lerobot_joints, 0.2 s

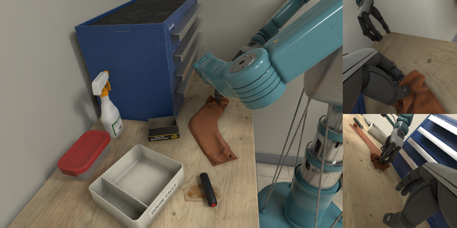R joints 65 49 -108 101 2 4 58, 405 -94 62, 15 36 -92, 36 85 39, 51, tips 15 14 124, 21 79 125, 4 79 125. L joints 46 43 -72 92 87 -44 -56, 410 127 34, 8 -7 -99, -7 99 -8, 1, tips 16 -41 122, 21 -56 124, 4 -57 124. Torso joints 466. Base. Camera 95 837 512, 51 -64 -57, -82 -57 -9
{"right_j1.pos": 65.3, "right_j2.pos": 48.9, "right_j3.pos": -107.8, "right_j4.pos": 100.6, "right_j5.pos": 1.6, "right_j6.pos": 3.9, "right_j7.pos": 58.1, "right_grip.pos": 53, "right_thumb_x.pos": 15.2, "right_thumb_y.pos": 13.8, "right_thumb_z.pos": 123.9, "right_index_x.pos": 20.9, "right_index_y.pos": 79.4, "right_index_z.pos": 125.4, "right_middle_x.pos": 4.0, "right_middle_y.pos": 79.3, "right_middle_z.pos": 125.5, "left_j1.pos": 45.8, "left_j2.pos": 43.2, "left_j3.pos": -71.8, "left_j4.pos": 92.3, "left_j5.pos": 87.5, "left_j6.pos": -44.3, "left_j7.pos": -55.7, "left_grip.pos": 1, "left_thumb_x.pos": 16.0, "left_thumb_y.pos": -40.6, "left_thumb_z.pos": 122.0, "left_index_x.pos": 21.2, "left_index_y.pos": -56.3, "left_index_z.pos": 124.3, "left_middle_x.pos": 3.9, "left_middle_y.pos": -56.5, "left_middle_z.pos": 123.9, "t1.pos": 466.2, "forward.pos": 0.0, "left.pos": 0.0, "turn_left.pos": 0.0}

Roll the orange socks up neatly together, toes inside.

{"right_j1.pos": 65.3, "right_j2.pos": 48.9, "right_j3.pos": -107.8, "right_j4.pos": 100.5, "right_j5.pos": 1.6, "right_j6.pos": 3.9, "right_j7.pos": 58.1, "right_grip.pos": 53, "right_thumb_x.pos": 15.3, "right_thumb_y.pos": 13.1, "right_thumb_z.pos": 123.9, "right_index_x.pos": 20.7, "right_index_y.pos": 79.3, "right_index_z.pos": 126.1, "right_middle_x.pos": 3.9, "right_middle_y.pos": 79.5, "right_middle_z.pos": 125.5, "left_j1.pos": 42.9, "left_j2.pos": 46.1, "left_j3.pos": -69.0, "left_j4.pos": 94.2, "left_j5.pos": 92.0, "left_j6.pos": -41.0, "left_j7.pos": -61.4, "left_grip.pos": 0, "left_thumb_x.pos": 17.0, "left_thumb_y.pos": -48.4, "left_thumb_z.pos": 118.9, "left_index_x.pos": 20.7, "left_index_y.pos": -50.0, "left_index_z.pos": 122.0, "left_middle_x.pos": 3.9, "left_middle_y.pos": -53.5, "left_middle_z.pos": 122.9, "t1.pos": 466.2, "forward.pos": 0.1, "left.pos": 0.1, "turn_left.pos": 0.0}
